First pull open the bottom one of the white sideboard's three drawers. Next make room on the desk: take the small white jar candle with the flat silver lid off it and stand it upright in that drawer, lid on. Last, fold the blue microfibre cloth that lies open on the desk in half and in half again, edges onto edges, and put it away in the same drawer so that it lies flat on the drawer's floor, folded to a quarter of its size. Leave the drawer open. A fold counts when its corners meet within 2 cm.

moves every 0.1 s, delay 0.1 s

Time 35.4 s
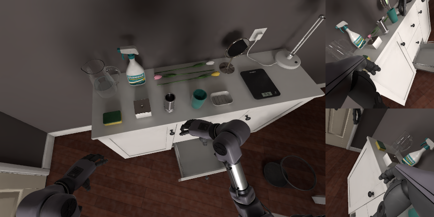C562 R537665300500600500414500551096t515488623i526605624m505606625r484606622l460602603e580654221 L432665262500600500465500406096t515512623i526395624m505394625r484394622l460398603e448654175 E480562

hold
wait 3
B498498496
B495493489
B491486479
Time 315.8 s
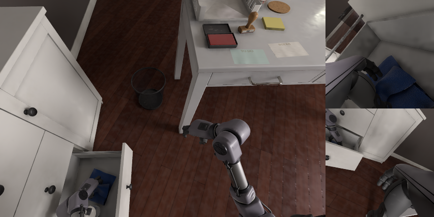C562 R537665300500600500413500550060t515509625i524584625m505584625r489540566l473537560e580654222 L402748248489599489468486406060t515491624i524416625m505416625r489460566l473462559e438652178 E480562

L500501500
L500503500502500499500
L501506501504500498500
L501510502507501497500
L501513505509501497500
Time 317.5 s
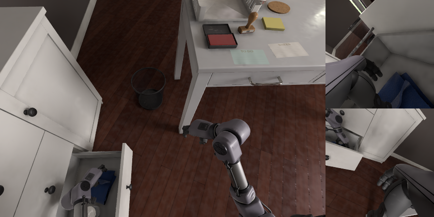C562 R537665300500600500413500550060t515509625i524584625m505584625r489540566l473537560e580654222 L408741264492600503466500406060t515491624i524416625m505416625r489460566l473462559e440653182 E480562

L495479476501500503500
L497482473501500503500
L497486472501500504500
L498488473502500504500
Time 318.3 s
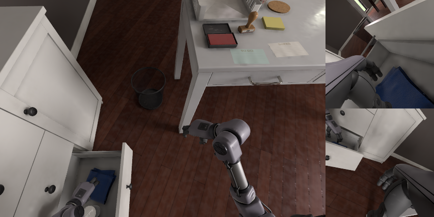C562 R537665300500600500413500550060t515509625i524584625m505584625r489540566l473537560e580653222 L405728246484599506467500406060t515491624i524416625m505416625r489460566l473462559e438647157 E480562

hold
hold
L501503502t500498500i500502500m500502500
L503507505499500499500t500496500
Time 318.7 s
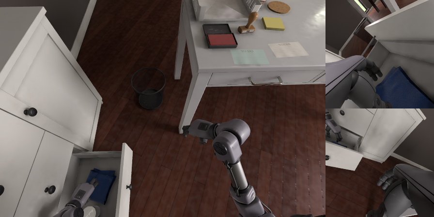C562 R537665300500600500413500550060t515509625i524584625m505584625r489540566l473537560e580654222 L405728246484599506467501406060t515491624i524416625m505416625r489460566l473462559e438647156 E480562

L506511511498500497500t501485499i499507500m500507499r500500498l500500498
L508515516498500496500t500498500i500503500m500503500r500500501l500501500
L509518518498500495500t500498500i500504500m500504500r500500501l500500501
L510519518498500495500t500497500i500503500m500503500r500500501l500500501
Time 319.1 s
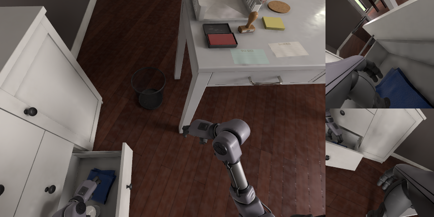C562 R537665300500600500413500550060t515509625i524584625m505584625r489540566l473537560e580654222 L407732249487599504467500406045t516481624i523421625m505421625r489460565l473462558e440649163 E480562

L509518517498500495500t500499500i500501500m500501500
L510519518498500495500t500497500i500503500m500503500
L510518518498500496500t500496500i500503500
L509516516499500496500t501487497i499507499m500507498r500500497l500500498
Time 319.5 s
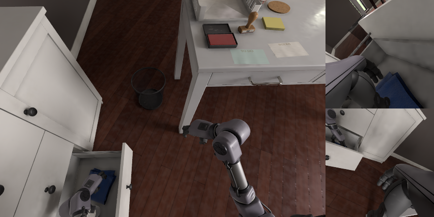C562 R537665300500600500413500550060t515509625i524584625m505584625r489540566l473537560e580654222 L411739256494600502467499406044t515481624i523423625m505423625r489460566l473462560e442653175 E480562

L507512512499500497500t499500500i500502500m500501500r500501500l500500501
L504508507499500498500r500500501l500500501
L502504503t499507501m500498501l500500501
hold
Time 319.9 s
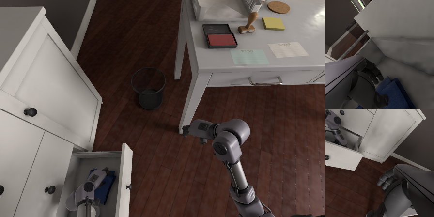C562 R537665300500600500413500550060t515509625i524584625m505584625r489540566l473537560e580654222 L415746262499600499467499406036t515477624i523427625m505426625r489460566l473463560e442654184 E480562

L500500500
hold
hold
L500503500
L500507499501500501500
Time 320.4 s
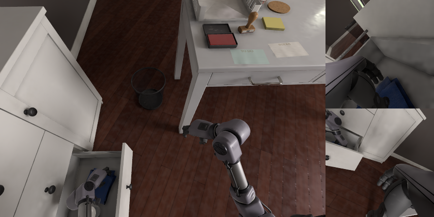C562 R537665300500600500413500550060t515509625i524584625m505584625r489540566l473537560e580654222 L415746262499600499466499406039t515480624i523427625m505426625r489460566l473462560e442654184 E480562

L500511499
L500514499502500502500
L500514500
L501511500t500499500i500501500m500501500
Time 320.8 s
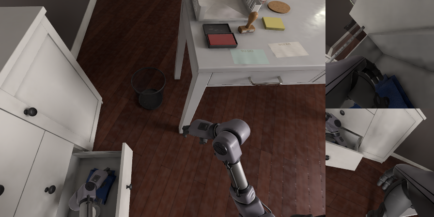C562 R537665300500600500413500550060t515509625i524584625m505584625r489540566l473537560e580654222 L415751262497600501466500406039t515480624i523427625m505426625r489460566l473462560e442654187 E480562

L500507500t501497500
L500505499t501492499i500503499m500503499r500500498l500500498
L499503499t500498500i500502500m500502500r500500499l500500499
L499501498t500499500i500501500m500501500
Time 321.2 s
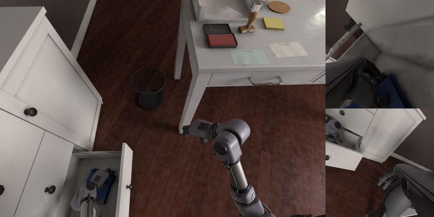C562 R537665300500600500413500550060t515509625i524584625m505584625r489540566l473537560e580654222 L415754262497600502466501406033t515476624i523428625m505428625r489460565l473462559e442654189 E480562

L499500498501500500500t500494499i500504500m500503500r500500499l500500499
L499500497t501486497i499507499m500507498r500500497l500500497
L499500497t501485497i499508499m500508498
L499500498t501488497i499507498m500507498r500500497l500500498
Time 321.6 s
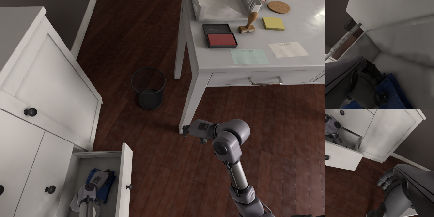C562 R537665300500600500413500550060t515509625i524584625m505584625r489540566l473537560e580654222 L414754261497600502466501406020t516468622i522434624m505433624r489460563l473462557e441653188 E480562

L500500499t501492498i500506499m500505499r500500497l500500498
L500500499l500500498
Lt500499500m500502500r500499497l500499498
Lt499502501i500500501m500500501l500499498
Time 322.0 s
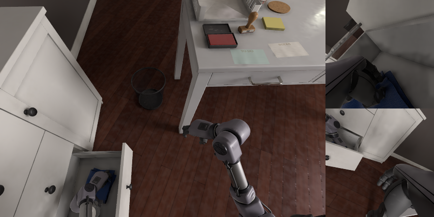C562 R537665300500600500413500550060t515509625i524584625m505584625r489540566l473537560e580654222 L414754260497600502466501406005t516460620i522439624m505439622r489460560l473462554e441653188 E480562

Lt499504502r500499497l500499498
Lt499505503i500499501m500499502r500499498l500499499
Lt500505502r500499500l500499500
Lt500503501r500500503l500500502
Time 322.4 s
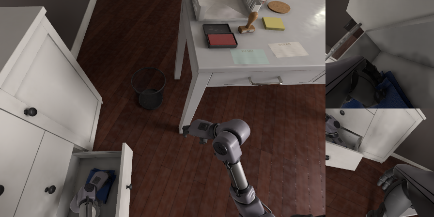C562 R537665300500600500413500550060t515509625i524584625m505584625r489540566l473537560e580654222 L414754260497600502466501406010t515464623i522439625m505438624r488458557l473461552e441653188 E480562

Lr500501504l500501503
Li500501500m500501500r500501504l500501503
Lt500496499i500503499m500503499
Lt501490497i500506498m500506498r500500499l500500499
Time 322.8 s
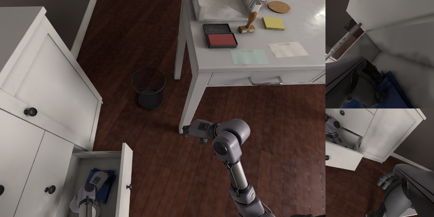C562 R537665300500600500413500550060t515509625i524584625m505584625r489540566l473537560e580654222 L414754260497600502466501406011t516465623i522439625m505439625r489459561l473462555e441653188 E480562

Lt501487496i499507498m500507497r500500497l500499498
hold
Lt501491497r500499497l500499498
Lt501491497i500506499m500503499l500499498
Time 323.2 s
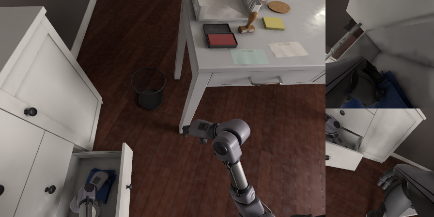C562 R537665300500600500413500550060t515509625i524584625m505584625r489540566l473537560e580654222 L414754260497600502466501406002t515460622i521442624m505443623r488459559l473461554e441653188 E480562

Lm500504499r500499498l500499498
Lt501490497r500499498
L500498500i499507498m500504499
L500496501t502489496m500505498
L500493501
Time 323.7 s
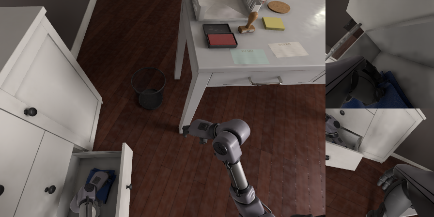C562 R537665300500600500413500550060t515509625i524584625m505584625r489540566l473537560e580654222 L414754260497600502466501406001t515460623i521443625m505444624r488457556l472460551e441653187 E480562

L501490502t502488496i499507498m500505498
L501488502
L501488502
L500491501i499508497m500506498
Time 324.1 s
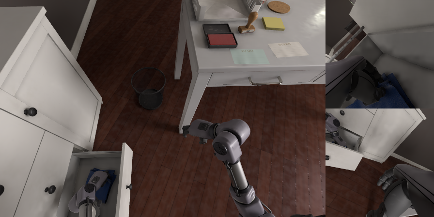C562 R537665300500600500413500550060t515509625i524584625m505584625r489540566l473537560e580654222 L414750261497600502466501406001t515460623i521443625m505444624r488457555l472460551e442654185 E480562

L500494501t502487495
hold
L500499500
hold
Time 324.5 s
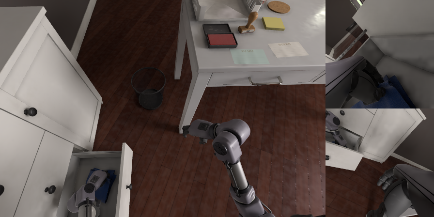C562 R537665300500600500413500550060t515509625i524584625m505584625r489540566l473537560e580654222 L414747261497600502466501406000t515460623i521444625m505445624r488457555l472460551e443654183 E480562

hold
L499500501t502484494i499510497m500507497
L498501503t504474488i499514494m500512494r500500501
L497503506t504473487i499515494
L496504508t504472486i499515493m500512493
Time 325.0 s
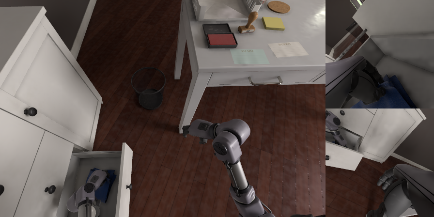C562 R537665300500600500413500550060t515509625i524584625m505584625r489540566l473537560e580654222 L414747262497600502466501406000t515459623i521444625m505446624r488457556l472460551e442654184 E480562

L496505508499500500500
L497507507r500500499
L498509504
L499510502i499515494
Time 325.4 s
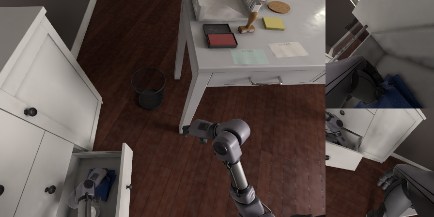C562 R537665300500600500413500550060t515509625i524584625m505584625r489540566l473537560e580654222 L413750265497600501467500406000t515459623i521444625m505446624r488457556l472460551e441653189 E480562

L500510500t503480491i499512496m500509496r500501502l500501501
L501508501t501494498i500504499m500502499r500501505l501502505
L501504501502500500500t500506501i500496500m500494501r500502509l500501506
L501502502503500499500i500498500m500496501r500502508l500501505
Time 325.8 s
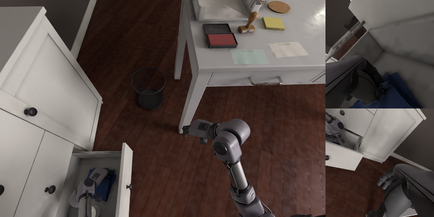C562 R537665300500600500413500550060t515509625i524584625m505584625r489540566l473537560e580654222 L412753265497600501466500406000t515460623i521444625m505446624r488458558l473461553e440653193 E480562

L500500502504500499500t500508501i500495500m500493501r500501505l500501504
L500499503504500499500i500498500m500497500
L501499503t501509501i500495500m500496500r500500501
L502500503t501506501i500498500m500499500
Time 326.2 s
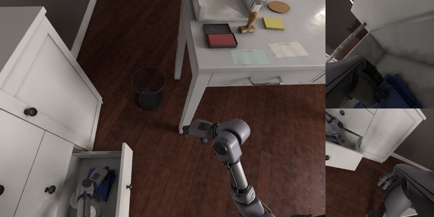C562 R537665300500600500413500550060t515509625i524584625m505584625r489540566l473537560e580654222 L413754266499600507467506406013t515467624i522439625m505439625r489460566l473463559e439653193 E480562

L502500503t501508500i500496500m500496500
L501500503t500505500i500498500m500498500
L501501503t500507499i500495500m500495500
L501501503499500500500t500504500i500498500m500498500
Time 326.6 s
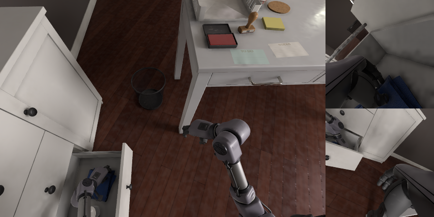C562 R537665300500600500413500550060t515509625i524584625m505584625r489540566l473537560e580654222 L413753268499600507467506406024t516475624i522435625m505435625r489460566l473463560e439653194 E480562

L502500503t500507500i500495500m500495500
L502500503
L501500503499500500500t500507500i501494500m500494500
L501500503t500504500i500497500m500497500
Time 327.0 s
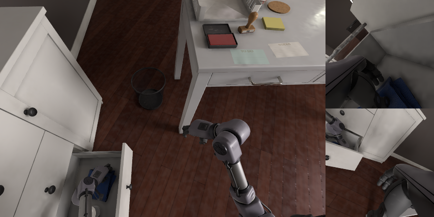C562 R537665300500600500413500550060t515509625i524584625m505584625r489540566l473537560e580654222 L414754269499600506467505406034t515480624i522431625m505431625r489460566l473463560e440653196 E480562

L501500503499500501500t500506499i500495500m500495500
L501500503t500508499i501493500m500493500
Lm500494500
L501500501t499505500
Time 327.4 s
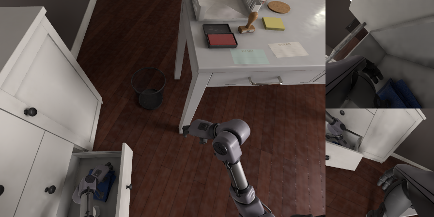C562 R537665300500600500413500550060t515509625i524584625m505584625r489540566l473537560e580654222 L414754270498600505467504406050t515488623i523423625m505423625r489460566l473463560e440653197 E480562

hold
Lt499500501
Lt500499501
Lt500498501
Li500501500m500502500
L499500500499500500500t500495500i500502500
L499500499t500496500i500501500m500501500
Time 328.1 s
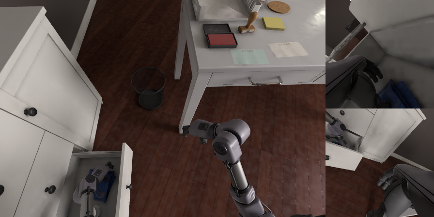C562 R537665300500600500413500550060t515509625i524584625m505584625r489540566l473537560e580654222 L414754270498600505467504406052t515489624i523421625m505422625r489460566l473463560e440653197 E480562

L499501498498500501500t501491499i500504500m500503499r500500498l500500498
L499501497498500501500t500498500i500503500m500503500r500501500l500499500
L500501497498500501500t500496500i500504500m500504500r500500501l500500501
L500501496497500501500i500501500m500500501r500500501l500500501
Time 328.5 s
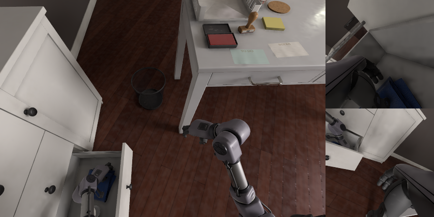C562 R537665300500600500413500550060t515509625i524584625m505584625r489540566l473537560e580654222 L414754269497600502467501406043t515483624i523425625m505425625r489460565l473462559e441653197 E480562

L500501496t500492499i500504499m500503499r500499498l500500499
L499501496498500501500t500499500i500502500m500502500r500500499l500500499
L498501496t500497500i500504500m500505500r500500501l500500501
L499500496t500498501r500500501l500500501
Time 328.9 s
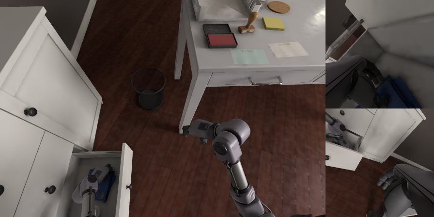C562 R537665300500600500413500550060t515509625i524584625m505584625r489540566l473537560e580654222 L414754268496600499467497406035t515478624i523428625m505428625r489460565l473462559e441653197 E480562

L499500496t500497500i500504500m500504500
L499500496t500497500i500504500m500505500
L499500497501500499500t500496500i500504500
L499500497502500499500i500504500m500505500
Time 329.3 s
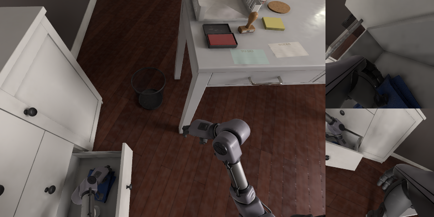C562 R537665300500600500413500550060t515509625i524584625m505584625r489540566l473537560e580654222 L413754266496600499467497406025t515474624i522433625m505434625r489460566l473462560e441653195 E480562

L499500497502500499500t500497500i500504500m500504500
L499500497503500499500t500496500i500504500m500505500
L499500497503500499500i500504500
L498499496504500499500t500497500i500504500m500504500
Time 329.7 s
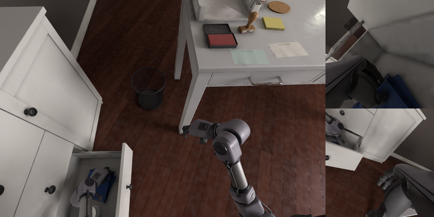C562 R537665300500600500413500550060t515509625i524584625m505584625r489540566l473537560e580654222 L413754265497600502467501406017t515470624i522437625m505438625r489460566l473462560e440653194 E480562

L498499496504500498500t500496500i500504500
L499500496504501498500i500504500m500504500
L499500498503501499500t500497500i500503500
L499500499502500499500t500499500i500501500m500501500
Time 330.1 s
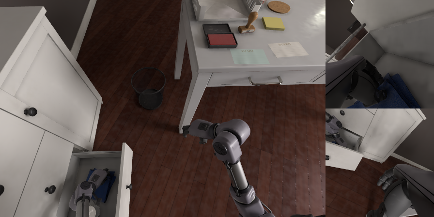C562 R537665300500600500413500550060t515509625i524584625m505584625r489540566l473537560e580654222 L412754264499600508466507406007t515465624i521442625m505443625r489460566l473462560e438653191 E480562

Lt501493498i500503499m500503498r500500499l500500499
L500500500501500500500t501487496i499507498m500506497r500500497l500500497
Lt502484494i499509497m500508496
Lr500500497l500500497
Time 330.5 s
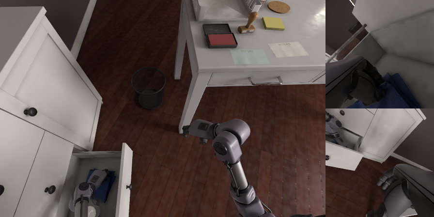C562 R537665300500600500413500550060t515509625i524584625m505584625r489540566l473537560e580654222 L412754264500600509466509406002t515462623i521444625m505446624r489460564l473462558e437653191 E480562

Lt502486495r500500497l500500498
Lm500506498l500500498
Lr500500497l500500498
Lt502486495l500499498
L501499500r500499497l500499498
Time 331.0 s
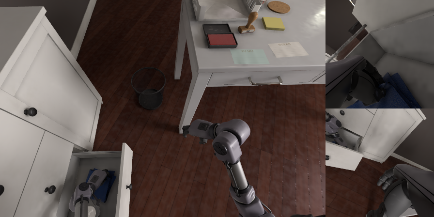C562 R537665300500600500413500550060t515509625i524584625m505584625r489540566l473537560e580654222 L412754264500600510466509406001t515462623i521444625m505447624r489460561l473462555e437653191 E480562

L501497501499500500500l500499498
L501493502498500500500m500506497r500499498l500499498
L502490504498500501500t502485495r500499498
L502488505498500501500r500499499l500499499
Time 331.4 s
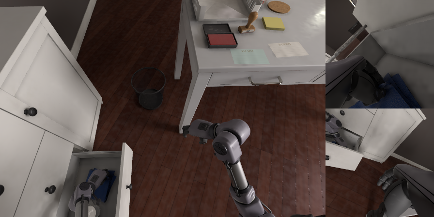C562 R537665300500600500413500550060t515509625i524584625m505584625r489540566l473537560e580654222 L412752264500600508466508406001t515462623i521445625m505447624r488459557l472461552e438653190 E480562

L502488504497500501500i499508497r500499499
L500491503
L500495501
L500498500
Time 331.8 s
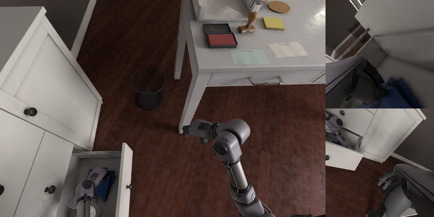C562 R537665300500600500413500550060t515509625i524584625m505584625r489540566l473537560e580654222 L413748266498600505466504406001t515461624i521445625m505447624r488458556l472460551e441653188 E480562

hold
hold
hold
hold
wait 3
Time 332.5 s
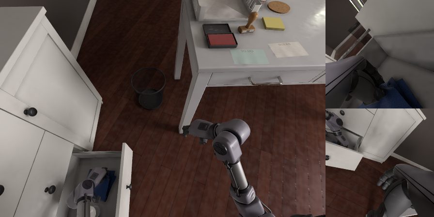C562 R537665300500600500413500550060t515509625i524584625m505584625r489540566l473537560e580654222 L413747266498600505466504406001t515461624i521445625m505447624r488457556l472460551e441653187 E480562

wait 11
L500500501499500500500
L500501501t502489496i500505498m500504498r500501502l500501501
L501501502499500501500t501498499i500499500m500498500r500501505l501502505
L501501503498500501500t500502501i500497501m500495501r500501507l500501506
L502501504t500507501i501494501m500492501r500500507l500500506
